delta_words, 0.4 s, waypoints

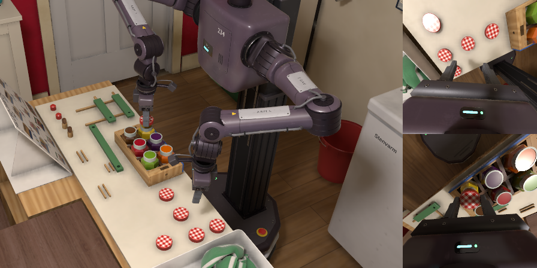R -114 1151 1450, -1 100 0, 3 0 -100, 48. L 61 1142 1105, -9 99 15, -3 -15 99, 62. Base. Camera 1280, 4 64 77, 100 -7 0

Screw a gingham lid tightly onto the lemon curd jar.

R down 3 tipaway 0 close 10 L right 0 B500500500
